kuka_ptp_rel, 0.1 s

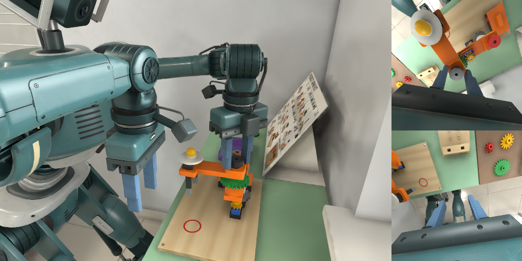R joints 125 54 -101 133 -63 89 -103, 299 -181 960, 0 -1 -100, 0 -100 1, 52. L joints 95 12 -79 90 95 -102 -148, 433 -7 941, 0 0 -100, 72 69 0, 39. Torso joints 279. Base. Camera 483 -530 1253, -23 88 -42, 97 25 0

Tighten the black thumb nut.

R: PTP_REL {A1 -0.11, A2 -0.01, A3 -0.11, A4 0.10, A5 -0.19, A6 -0.14, A7 0.07}
L: PTP_REL {A1 0.23, A2 0.19, A3 -0.58, A4 0.19, A5 0.24, A6 0.57, A7 11.72}
SET_torso({t1 1.2})
